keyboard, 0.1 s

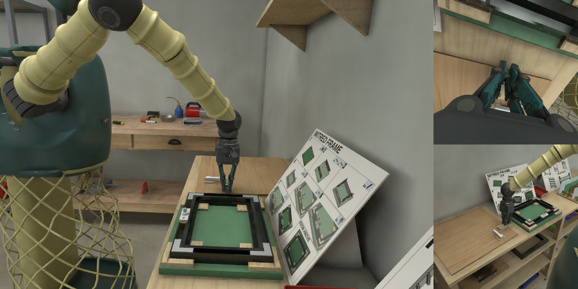R 46 391 944, 0 100 0, -100 0 4, 8. Camera 1294, 1 25 97, 100 -3 0

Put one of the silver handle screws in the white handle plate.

> x8
